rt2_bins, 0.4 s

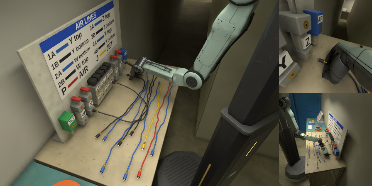R 640 153 -2, 30 32 -90, 68 -73 -3, 4, tips 18 42 127, 24 76 130, 8 54 76, -14 52 67. Base. Camera -316 602 762, 66 -36 -66, -48 -88 0

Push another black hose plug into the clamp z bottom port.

0 128 128 126 128 128 128 254 132 131 128 129 125 128 128 127 139 128 126 138 128 128 128
